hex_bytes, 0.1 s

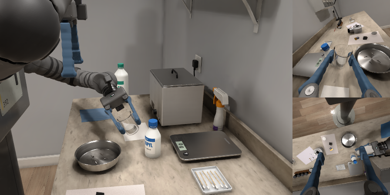R -191 164 668, 0 100 0, -11 0 99, 124. L -60 407 812, 43 34 -83, -86 44 -27, 46. Camera 511, 0 36 93, 100 0 0

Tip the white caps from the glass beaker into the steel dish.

8008008008008008000008418298318007FB8AFB4B
